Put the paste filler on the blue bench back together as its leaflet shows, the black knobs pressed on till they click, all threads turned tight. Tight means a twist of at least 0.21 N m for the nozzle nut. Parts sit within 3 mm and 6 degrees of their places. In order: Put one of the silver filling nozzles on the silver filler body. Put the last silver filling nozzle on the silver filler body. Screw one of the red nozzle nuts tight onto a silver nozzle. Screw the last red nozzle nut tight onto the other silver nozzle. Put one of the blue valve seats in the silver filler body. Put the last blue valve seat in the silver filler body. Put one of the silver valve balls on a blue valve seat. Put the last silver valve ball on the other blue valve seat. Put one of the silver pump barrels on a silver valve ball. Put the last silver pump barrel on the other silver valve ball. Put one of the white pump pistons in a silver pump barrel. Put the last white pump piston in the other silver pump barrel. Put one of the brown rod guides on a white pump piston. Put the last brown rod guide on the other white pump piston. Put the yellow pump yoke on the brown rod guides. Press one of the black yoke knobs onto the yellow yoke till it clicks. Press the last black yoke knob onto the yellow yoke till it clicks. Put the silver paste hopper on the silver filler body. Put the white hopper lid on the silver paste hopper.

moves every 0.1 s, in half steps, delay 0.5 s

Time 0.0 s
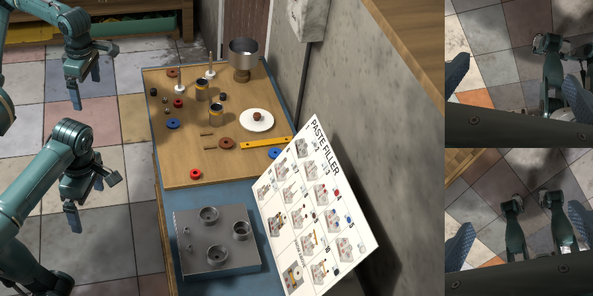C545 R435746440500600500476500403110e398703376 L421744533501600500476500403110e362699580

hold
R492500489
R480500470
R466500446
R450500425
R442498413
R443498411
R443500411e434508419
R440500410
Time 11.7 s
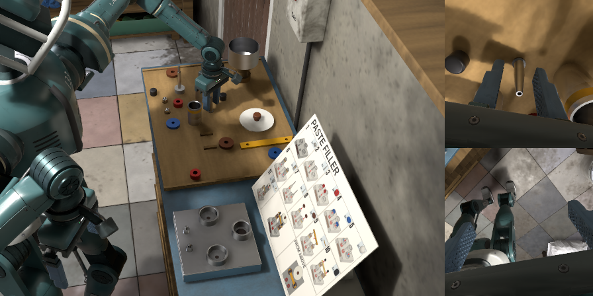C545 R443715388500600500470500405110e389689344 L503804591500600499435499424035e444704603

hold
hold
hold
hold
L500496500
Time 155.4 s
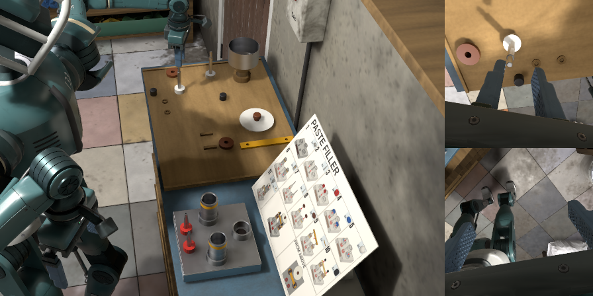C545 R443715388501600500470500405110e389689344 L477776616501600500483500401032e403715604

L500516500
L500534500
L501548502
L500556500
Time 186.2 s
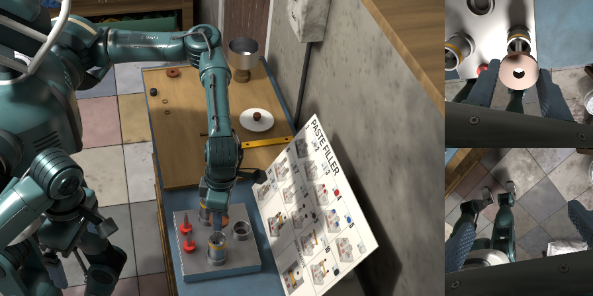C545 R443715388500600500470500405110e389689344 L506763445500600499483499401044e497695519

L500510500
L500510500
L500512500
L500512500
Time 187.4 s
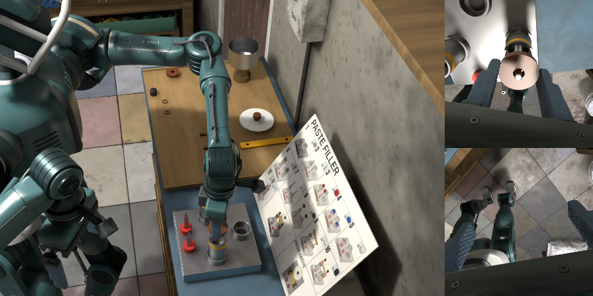C545 R443715388500600500470500405110e389689344 L506770445500600499483499401044e497700519

L499512498
L500512500
L500510500
L500510500
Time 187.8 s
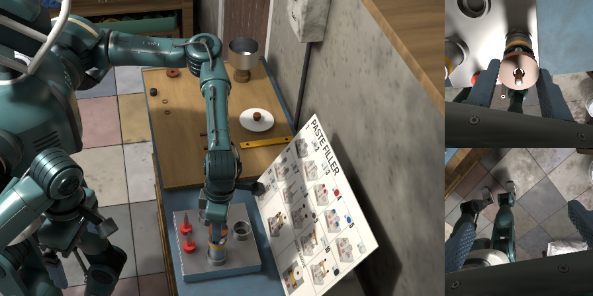C545 R443715388500600500470500405110e389689344 L506773445500600499484499401044e497701518

L500512500
L500512500
L498512501
L500512500
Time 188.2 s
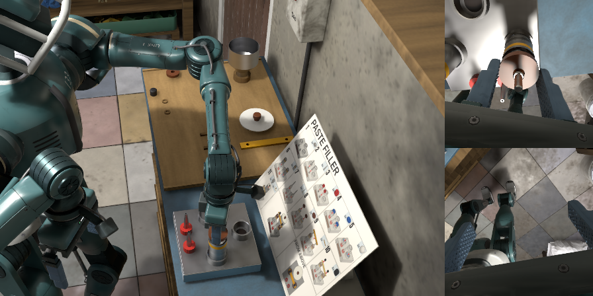C545 R443715388500600500470500405110e389689344 L506775445500600499484499401044e497702518

L500508500
hold
hold
L500504500500500500516
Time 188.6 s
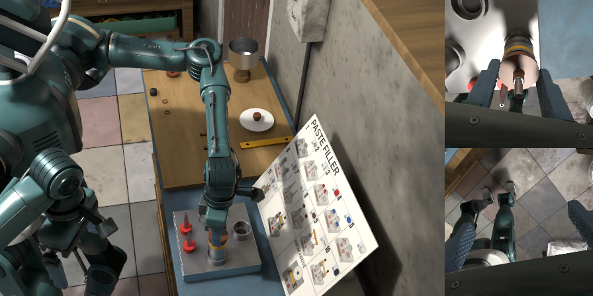C545 R443715388500600500470500405110e389689344 L506778445500600499484499401044e497704518

L500502500
hold
hold
hold
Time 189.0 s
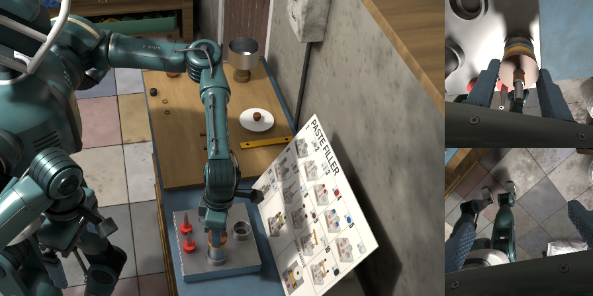C545 R443715388500600500470500405110e389689344 L506779445500600499484499401044e497704518

hold
hold
hold
L500476500
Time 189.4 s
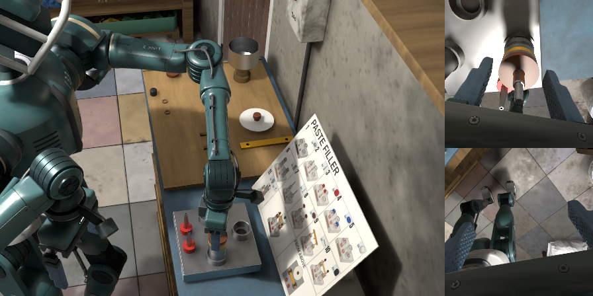C545 R443715388500600500470500405110e389689344 L506779445500600499484499401060e497704518

L500450503
L498422511500496500500
L495408524500494500500
L492406543500490500500e498446548
L489418563501484502500e495450565
L484438581501478502500e491458583
L480458596501474502500
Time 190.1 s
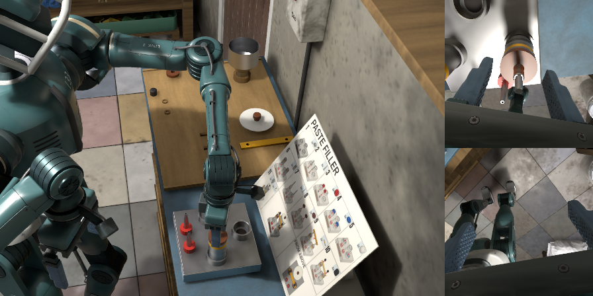C545 R443715388500600500470500405110e389689344 L506772445500600499484499401060e497700520

L479480604501472502500
L479496607501472502506
L480510608501472502500
L480518608501472502500
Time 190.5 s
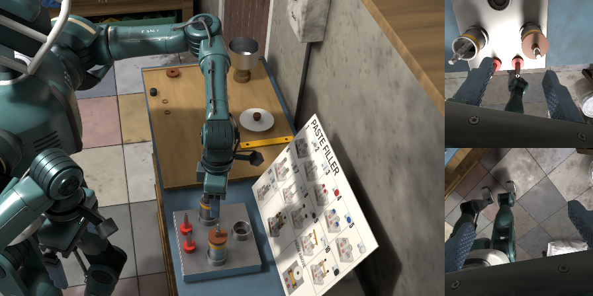C545 R443716388500600500470500405110e389689344 L504753456500600499493499400060e496689534

L479524607501472502500e454514600
L477526605500474500500
L477526605500474500500
L480526606501472502500
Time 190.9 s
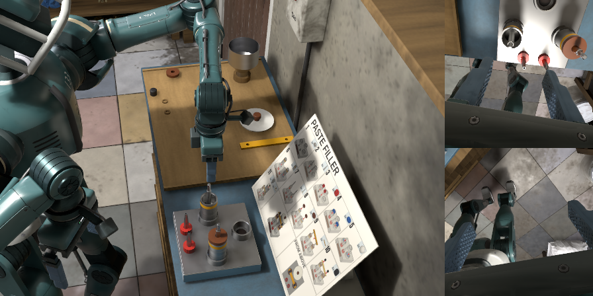C545 R443715388500600500470501405110e389689344 L500749478500600499513499401065e492689556

L479526604501472502500
L479526604503474500500
L479524604503474500500
L479524604501474502500
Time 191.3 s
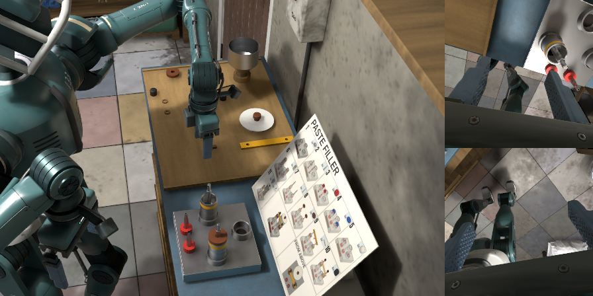C545 R443715388500600500470501405110e389690344 L496754500501600498533498406066e480693578

L479526604500472500500
L481526603500472500500
L481526603501474502500
L481524603501474502500e397530518
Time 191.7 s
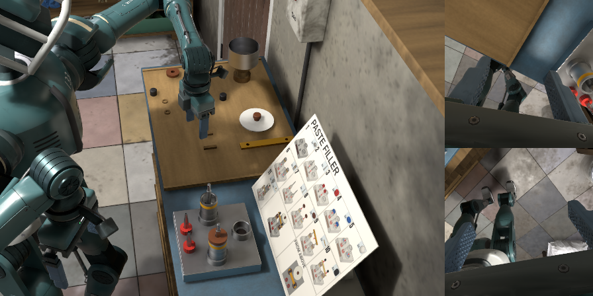C545 R443715388500600500470501405110e389690344 L492760523501600499551499414066e461701595

L479524604503472500500e395534512
L481526603502472499500
L479526604500474500500
L479524604501474502500
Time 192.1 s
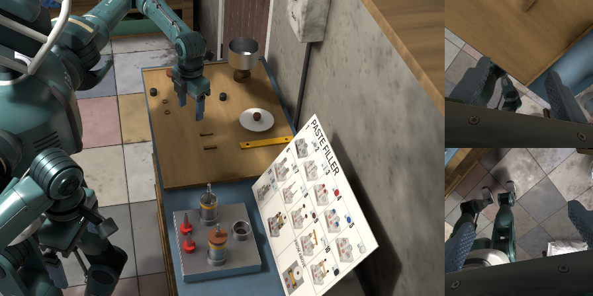C545 R443715388500600500470500405110e389690344 L487765546500600499568499426066e437708605

L481526603501472502500e440512492
L482526605502472499500e450514489
L482526605502474499500e456510490
L479524604503474500500e467506492
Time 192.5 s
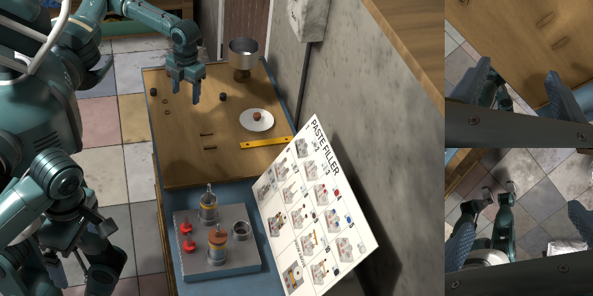C545 R443715388500600500470500405110e389689344 L483770568500600499581499441066e416714606

L481524603501472502500e478508494
L481526603500472500500
L481526603500474500500
L479526604503474500500
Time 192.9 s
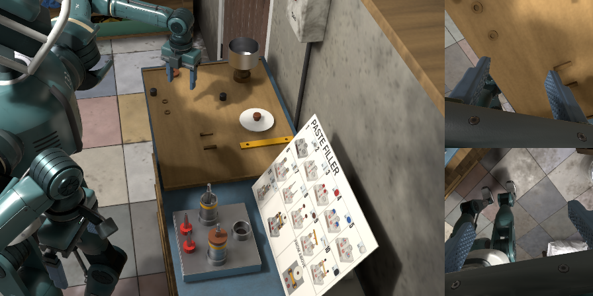C545 R443715388500600500470500405110e389689344 L479776591500600500591500459066e404716604

L481524603503472500500e511508502
L483526599502474499500
L488530575502480499500
L492530547503488500500
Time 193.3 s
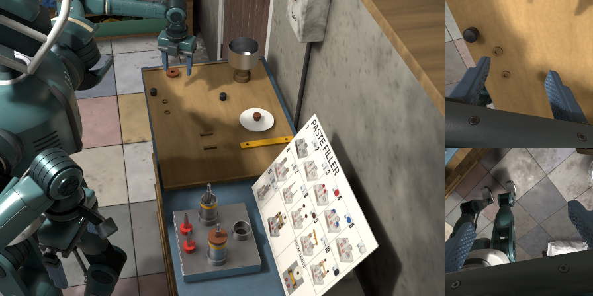C545 R443715388500600500470500405110e389689344 L475781613500600499598500478066e401717603

L496518522
L500506507
L503500500500500500500
hold
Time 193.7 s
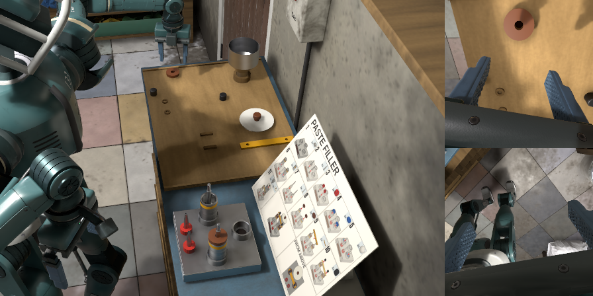C545 R443715388500600500470500405110e389689344 L471787634500600499600500497066e404719604

hold
L500516500
L500532500
L500548500
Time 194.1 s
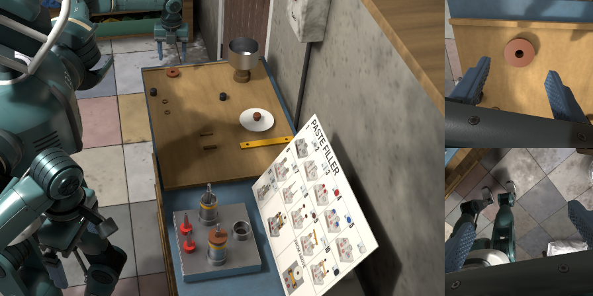C545 R443715388500600500470500405110e389689344 L470790639500600500600500501066e406719604

L500556500
L499552498
L502540499
L500522500
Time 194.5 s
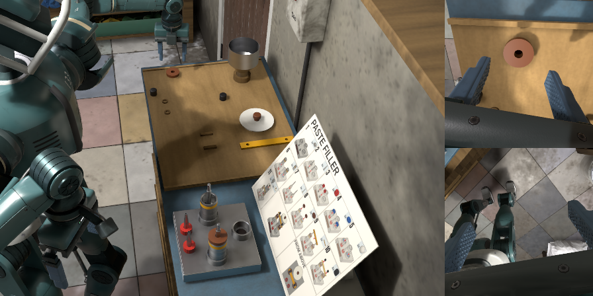C545 R443715388500600500470500405110e389689344 L470792639500600500600500501066e407720604

hold
L499500498
hold
L500500500500500500460
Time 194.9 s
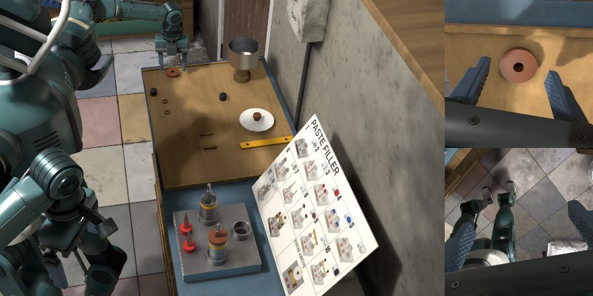C545 R443715388500600500470500405110e389689344 L470803639499600500600501501066e410722604

L500500500500500500460
L500500500500500500460
L500500500500500500460e495508496
L500500500500500500460e495508496
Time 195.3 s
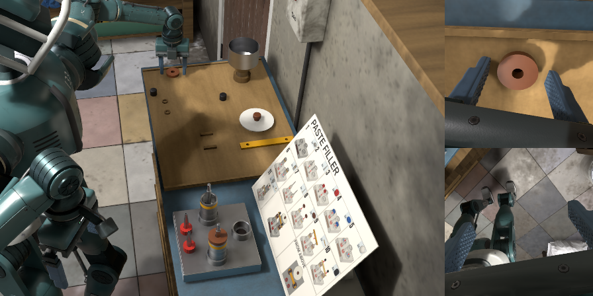C545 R443715388500600500470500405110e389689344 L470805639500600500600500501066e410723604

L500500500500500500490e500502500
L500498497500500500490
L502486486500504500490
L507472468500508500500
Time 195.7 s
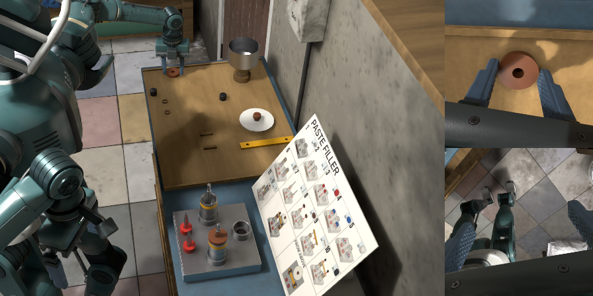C545 R443715388500600500470500405110e389689344 L470805639500600500600500501044e409723604

L513466439500512500500
L517466411500518500500
L518468398500522500500e478494496
L518470395497522500500
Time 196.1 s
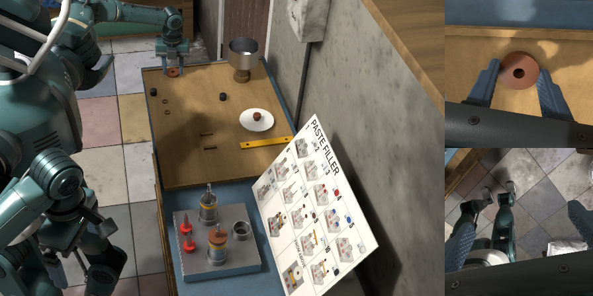C545 R443715388500600500470500405110e389689344 L470805638500600500600500501044e408723604

L521470396497522500500
L521470396498522501500
L521470396498522501500e516492505
L520470394498524501500e524498505
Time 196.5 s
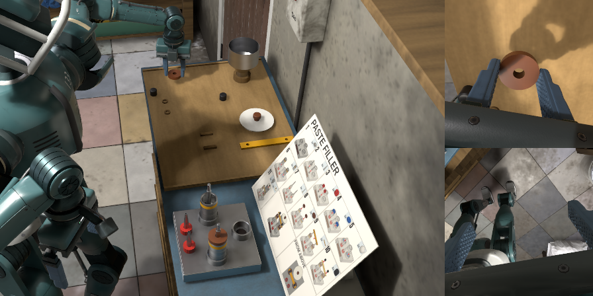C545 R443715388500600500470500405110e389689344 L473797623500600501599500489044e404720603

L520470394498524501500e535498507
L519470397500522500500e543492508
L519470397499522498500e552492507
L521470396497522500500e566486506
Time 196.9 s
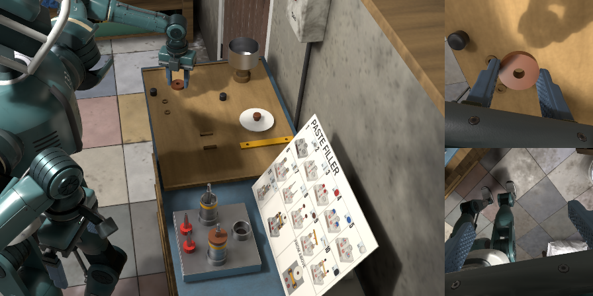C545 R443715388500600500470500405110e389689344 L477791601500600500596500474044e405718604

L521470396498522501500e580486504
L520470399500522500500
L519470397500522500500
L519470397498522501500
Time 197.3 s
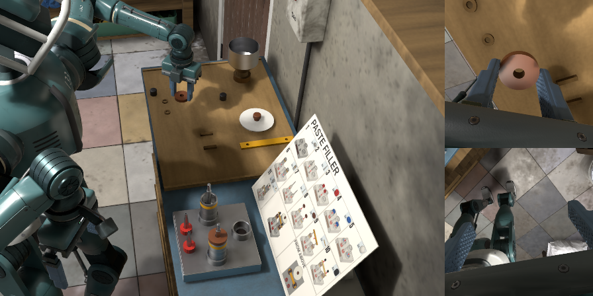C545 R443715388500600500470500405110e389689344 L481785579500600501591500458044e414717605

L521470396498522501500
L521470396499522498500
L521470396499524498500
L520470399498522501500
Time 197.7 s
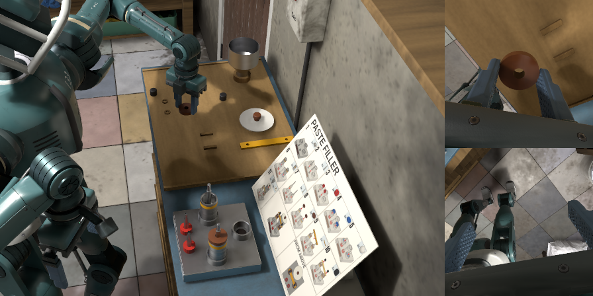C545 R443715388500600500470500405110e389689344 L485778556500600501582500443044e433712605

L520470399498522501500e600450427
L521470396499522498500
L522470398499522498500
L521470396500522500500
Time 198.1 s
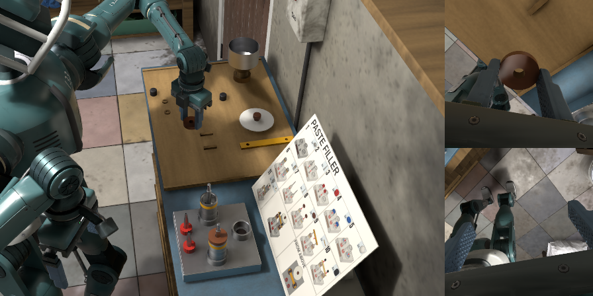C545 R443715388500600500470500405110e389689344 L489772534500600500572500430044e458702597

L521470396500522500500e562466405
L521470396497522500500e551470404
L521474396497522500500e542476405
L520486402500522500500
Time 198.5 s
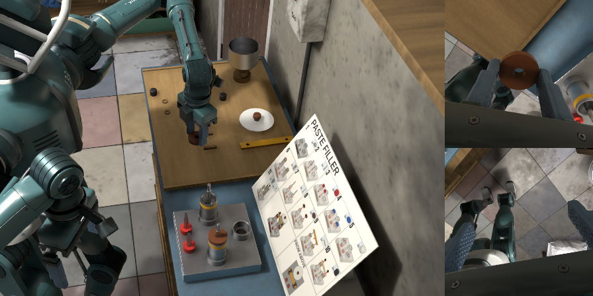C545 R443715388500600500470500405110e389689344 L494766511500600500559500419044e478692580

L514508428500516500500
L508526457499510498500
L505522484
L502508496
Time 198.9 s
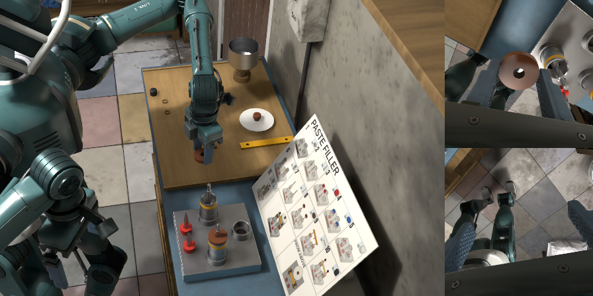C545 R443715388500600500470500405110e389689344 L498759489499600500545500411044e490686559

hold
hold
hold
L501504502
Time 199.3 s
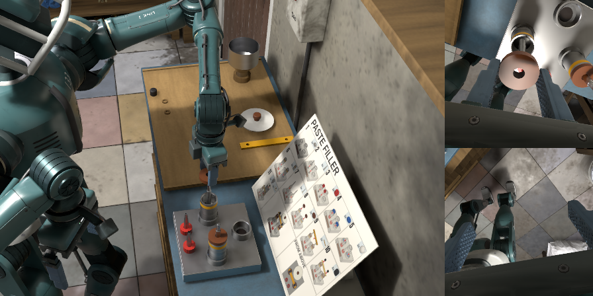C545 R443715388500600500470500405110e389689344 L500762475499600500535500406044e494688548

L502510503
L501512502
L500512500
L500512500
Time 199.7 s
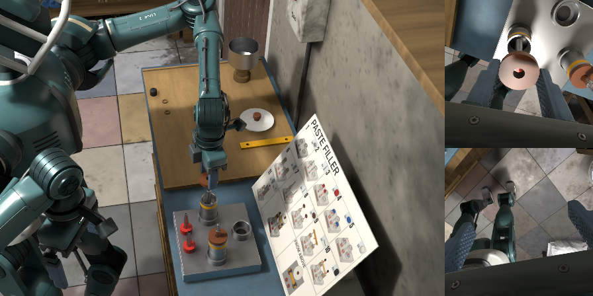C545 R443715388500600500470500405110e389689344 L500762475500600500535500406044e494688548

L500512500
L500510500
L500510500
L500512500
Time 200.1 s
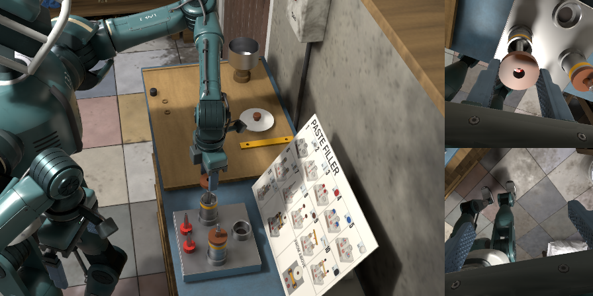C545 R443715388500600500470500405110e389689344 L500764475500600500535500406044e494689548

L500512500
L500512500
L500512500
L500512500
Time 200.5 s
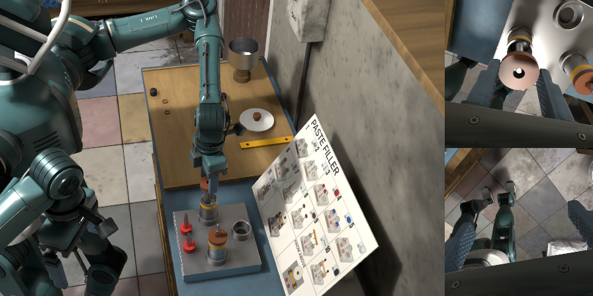C545 R443715388500600500470500405110e389689344 L500767475500600500535500406044e494690548

L500510500
L500510500
L500512500
L500512500
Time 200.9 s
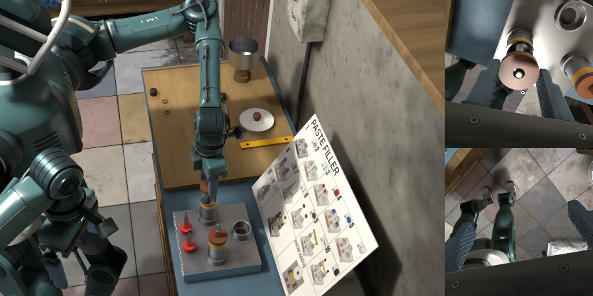C545 R443715388500600500470500405110e389689344 L500769475500600500535500406044e495691547

L500512500
L500510500
L500510500
L500512500
